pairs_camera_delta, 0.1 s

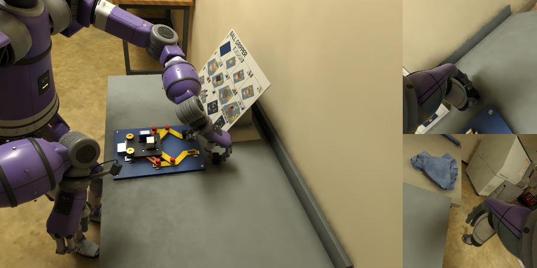R -289 244 635, -10 71 70, -20 67 -71, 28, tips 15 25 124, 24 68 125, 6 69 125, -10 40 66. L 53 82 930, -10 71 70, -99 -3 -10, 16, tips 15 -31 124, 23 -62 125, 6 -62 125, -10 -42 56. Base. Camera 1575, 10 -71 -70

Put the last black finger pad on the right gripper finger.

R: position x=+0 y=+0 z=+0 thumb thumb_x=+0 thumb_y=+0 thumb_z=+0 index index_x=+0 index_y=-1 index_z=+0 middle middle_x=+0 middle_y=+0 middle_z=+0 ring ring_x=+0 ring_y=+0 ring_z=+0 | L: position x=+0 y=-9 z=-8 rotation rx=+0.0 ry=-0.1 rz=+0.0 grip=-15 thumb thumb_x=+3 thumb_y=-27 thumb_z=-11 index index_x=-2 index_y=+13 index_z=-5 middle middle_x=-1 middle_y=+15 middle_z=-7 ring ring_x=+0 ring_y=+0 ring_z=+0
